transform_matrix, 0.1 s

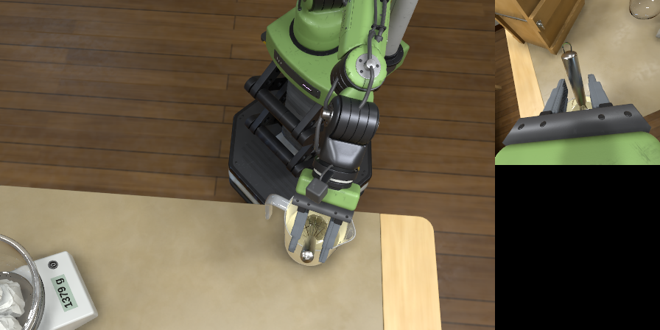R 484 423 190, 62 36 -69, 50 -87 0, 40. Camera 708 534 1002, -27 -32 -91, -76 65 0
matrix: 0.604 0.497 0.623 0.484 0.343 -0.868 0.360 0.423 0.719 -0.004 -0.695 0.190; gripper: 0.040

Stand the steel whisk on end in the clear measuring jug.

matrix: 0.603 0.497 0.624 0.482 0.342 -0.868 0.361 0.421 0.721 -0.004 -0.693 0.192
